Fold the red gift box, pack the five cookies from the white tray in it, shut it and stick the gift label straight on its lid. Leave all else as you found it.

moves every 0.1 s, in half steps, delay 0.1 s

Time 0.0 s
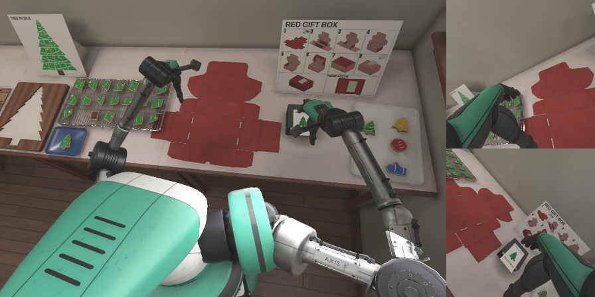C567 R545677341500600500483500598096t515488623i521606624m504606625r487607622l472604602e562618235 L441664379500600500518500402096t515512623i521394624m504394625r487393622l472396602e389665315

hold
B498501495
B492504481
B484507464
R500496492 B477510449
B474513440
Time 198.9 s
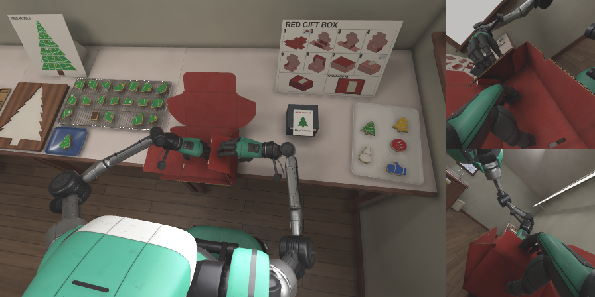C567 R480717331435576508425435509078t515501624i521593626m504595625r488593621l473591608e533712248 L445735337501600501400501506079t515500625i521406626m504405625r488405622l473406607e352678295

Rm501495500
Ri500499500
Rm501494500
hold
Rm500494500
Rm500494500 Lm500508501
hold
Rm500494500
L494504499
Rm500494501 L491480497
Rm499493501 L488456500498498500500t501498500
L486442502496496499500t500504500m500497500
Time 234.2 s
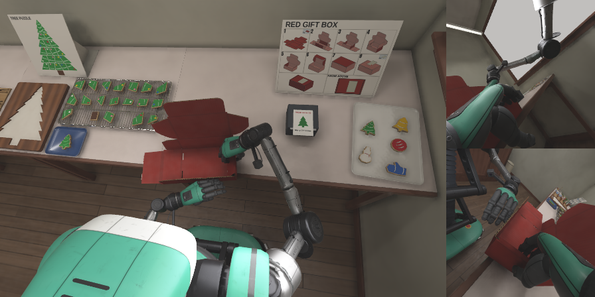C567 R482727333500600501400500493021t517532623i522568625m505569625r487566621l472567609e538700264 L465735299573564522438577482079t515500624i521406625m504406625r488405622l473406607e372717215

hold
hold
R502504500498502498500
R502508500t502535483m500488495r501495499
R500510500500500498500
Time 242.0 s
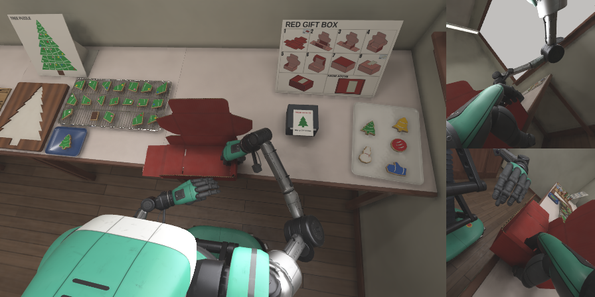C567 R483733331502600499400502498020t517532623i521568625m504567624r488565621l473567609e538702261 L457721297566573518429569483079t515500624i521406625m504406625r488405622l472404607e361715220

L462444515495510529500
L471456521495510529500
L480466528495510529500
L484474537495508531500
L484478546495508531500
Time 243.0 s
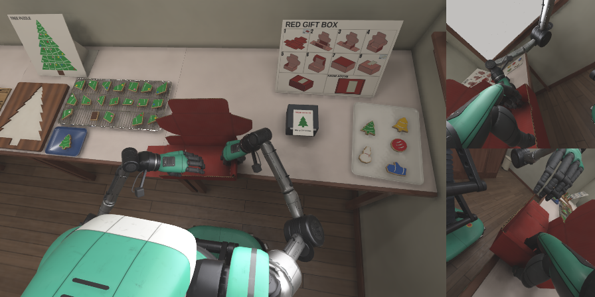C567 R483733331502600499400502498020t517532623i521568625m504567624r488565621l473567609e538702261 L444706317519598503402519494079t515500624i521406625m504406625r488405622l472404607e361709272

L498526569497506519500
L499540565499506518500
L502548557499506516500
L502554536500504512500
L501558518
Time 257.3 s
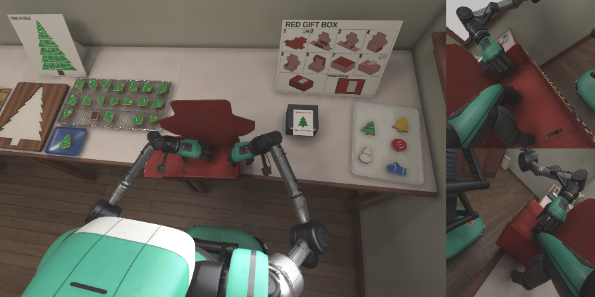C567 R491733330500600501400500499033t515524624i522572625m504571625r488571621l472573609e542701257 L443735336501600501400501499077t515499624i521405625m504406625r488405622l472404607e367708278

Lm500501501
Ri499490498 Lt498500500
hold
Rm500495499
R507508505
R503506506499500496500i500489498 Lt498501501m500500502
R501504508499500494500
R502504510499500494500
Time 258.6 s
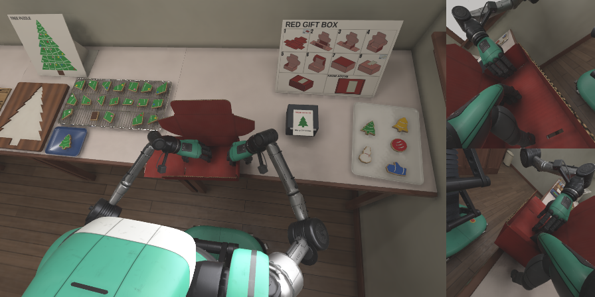C567 R490734331506600500400506499030t515524624i521569625m504569625r488571621l472573609e540700260 L444735336501600501400501499078t515499625i521405625m504407625r488405622l472404607e367708278

R506506511499500494500i499493498 Lm500497501
R506506509
Rm500499499 Lt498503499
Rm500499499 Lt498504499
R505506507500500498500i499494498 Lm500497502
Ri499494499m499500500
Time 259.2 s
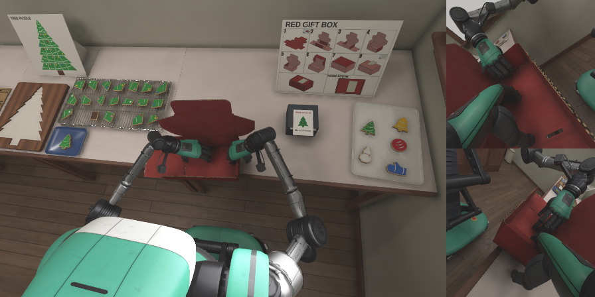C567 R490734332509600500400509499031t515524624i521569625m504569625r488571621l472573609e540700262 L444735336501600501400501499078t515500624i521405625m504407625r488405622l472404607e367708278

Rm499500500 Lt499504500m500496502
R505510505
R503516504m501500500 Lt499505500
R503518504 Lm500495501
R505520503i500495499
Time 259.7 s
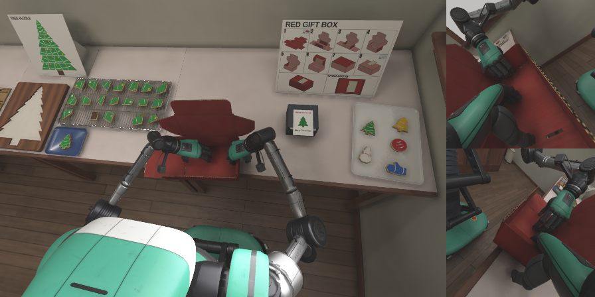C567 R490734332509600500400509498030t515524624i521568625m504569625r488571621l472573609e540700262 L444735336501600501400501499078t515499625i521405625m504407626r488405622l472404607e367708278

R507522503i500497500m500501501
Lt499506499m500495501
R507522505i500499501m500502501 Lt499507499m500494501
R507524505m500503501
Ri500500501
Ri500501501 Lt499508499
hold
Ri500502501m499504501 Lm500493501
R507524503m499504502 L496528501t499509499
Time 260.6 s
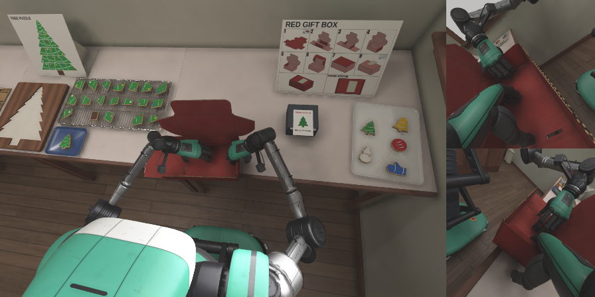C567 R489734332508600500400508499030t515524624i521567624m504569625r488571621l472573609e540700262 L444735336501600501400501499078t515499625i521405625m504407625r488405622l472404607e367708278

Ri500503502 L496504501t499509498
L500472502m501493501
Ri500505502m499505502 L509442503498500502500t501498500m501496500
Ri499506502 L514426502500498502500t501494501m500503499
R506522501i499506502 L517430493500488502500t501494501m500506499
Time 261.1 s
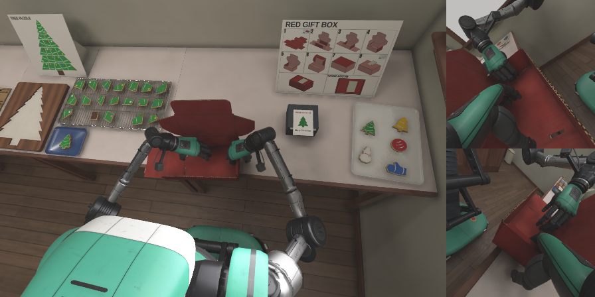C567 R489734332508600500400508498030t515524624i521567625m504570625r488571621l472573609e540700261 L444727336500600501400500499088t514506623i521406625m504400626r488405622l472404607e367707280

Ri499506502 L522436484500474502500
Ri499506501m500504502 L526442477502468502500
R504522501i499507501 L532446472502468502500t500499500
L535460469502468502500
R504522501499502496500i499507501 L536474471502466502500
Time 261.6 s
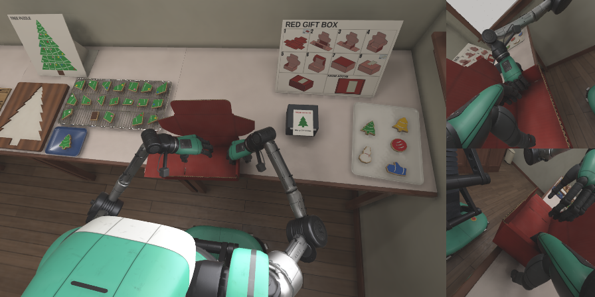C567 R490734332508600500400508498032t515524624i521569625m504571625r488571621l472573609e540700261 L451709329498600503404499472080t515501624i521406625m504405625r488405622l472404607e370705283

Ri499507501 L534488472506468501500
L531496470508468501500
Ri499507501 L531500468510468498500
L531500466510470498500
L531500466510470500500
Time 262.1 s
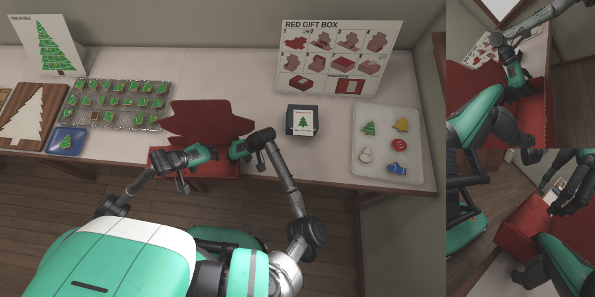C567 R490734332508600500400508499032t515524624i521570625m504571625r488571621l472573609e540700261 L459707320497599510417503445080t515501624i521406625m504405625r488405622l472404607e375709281

Rm500502501 L535500468508468501500
Ri500506501 L539502469508468499500
L544504470510470498500
L549512469512470500500
L552522473514472500500
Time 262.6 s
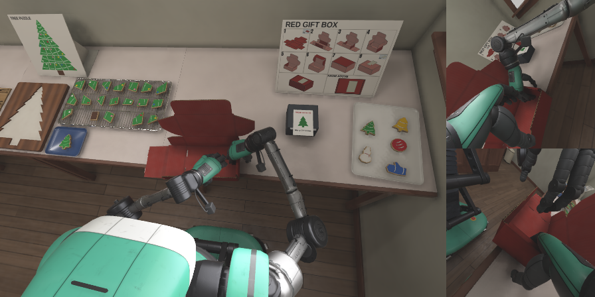C567 R490734332508600500400508499032t515524624i521570625m504571625r488571621l472573609e540700261 L468708312495598517434509426080t515501624i521406625m504405625r488405622l472404607e384711280

Ri500506502 L546526482512478500500
L535524490508486499500
Rm500501502 L520514497504492499500
L506506501502498500500
Rm500501501
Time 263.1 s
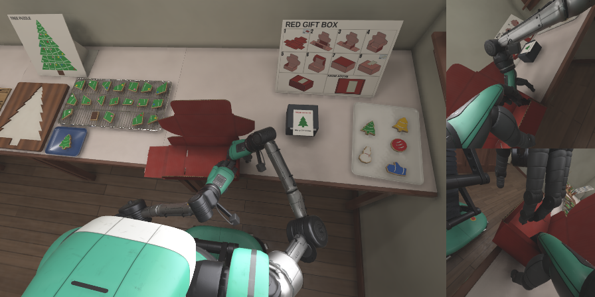C567 R490734333508600500400508499032t515524624i521570626m504571626r488571621l472573609e540700261 L477712308492597524446516417080t515501624i521406625m504405625r488405622l472404607e394713278

hold
R504522501i500507501m500501501
hold
L501504504
L501504508
hold
Ri500507500m499500500
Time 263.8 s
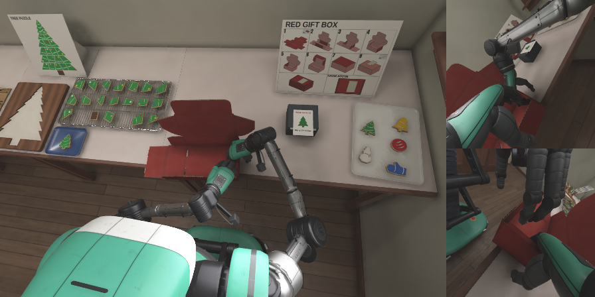C567 R490734333508600500400508499032t515524624i521570626m504571626r488571621l472573609e540700261 L477713308492597524446516418080t515501624i521406625m504405625r488405622l472404607e394713278

hold
hold
Ri500506501 L502502502
Rm500500501 L502504502
L504506501
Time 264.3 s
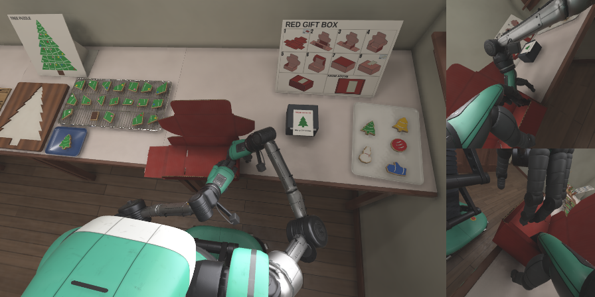C567 R490734333508600500400508499032t515524624i521571625m504571625r488571621l472573609e540700261 L477713308492597524446516418080t515501624i521406625m504405625r488405622l472404607e394713278

Ri500506502 L507508503
L509508503
Rm500499501 L505508503
L502510502
R502520500 L500510502
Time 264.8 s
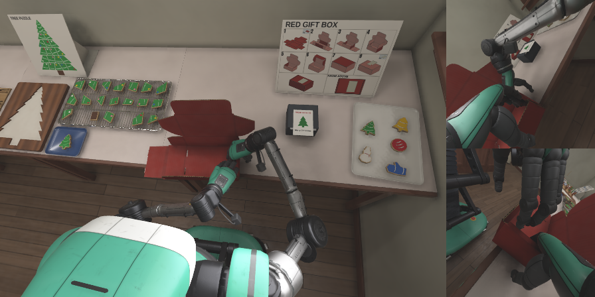C567 R490734333508600500400508499032t515524624i521571625m504571625r488571621l472573609e540700261 L478715308492597524446516418080t515501624i521406625m504405625r488405622l472404607e394713277

Ri499506501 L501510504
L501512504
L500512502
L500516502
Rm500500501 L500518502
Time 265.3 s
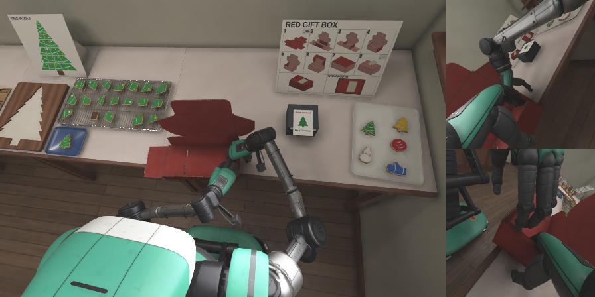C567 R490734333509600500400509499032t515524624i521570625m504570625r488571621l472573609e540700261 L478716308494597525446518418081t515501624i520404625m504405625r488405622l472404607e393713276

R504522501 L499518504i502502500
Ri500506502 L499518504i502503501
Li502504501
L501516506i502505501
Li503507501
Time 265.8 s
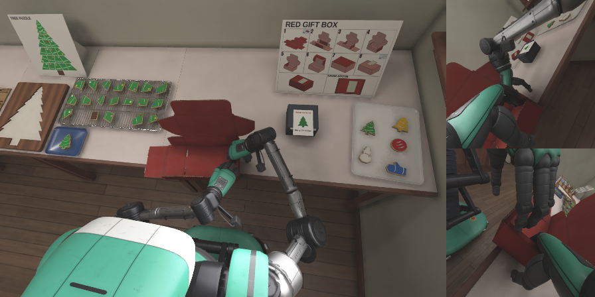C567 R490734333508600500400508499031t515524624i521570626m504570626r488571621l472573609e540700261 L478717308494596526446519418082t515501624i520402624m504405625r488405622l472404607e392714276

hold
R504522501i500507501m500501500 Li503507502
R504516501 Li503507502
R504512501 Li503508502
R502510500
Li502508501
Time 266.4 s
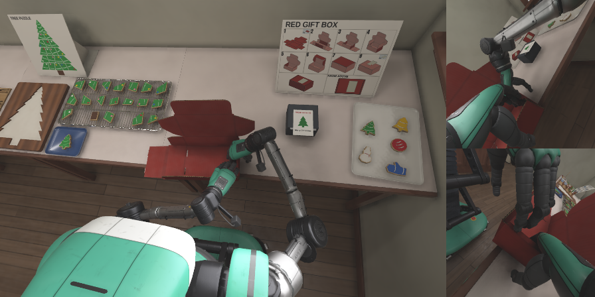C567 R490734333509600500400509499033t515524624i521571626m504571626r488571621l472573609e540700262 L478716308495596527446520418081t515501624i521404625m504405625r488405622l472404607e392714276

R500508500i500505500
R502508502m500499499 Li502508501
Ri500504500
R502508502 Li502509502
R504506501i500502500
hold
R504508501i500501500
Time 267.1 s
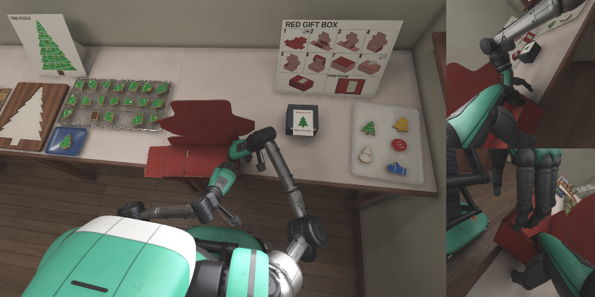C567 R491734333510600500400510499034t515524624i521573625m504572625r488571621l472573609e540700261 L478716308495596527446520418080t515501624i521405625m504405625r488405622l472404607e392714276

R506508501i500500501m500497499 Li502509501
Ri500499500
R506508501i500498500m500496499 Li501510501
Ri501497500
Ri501496500
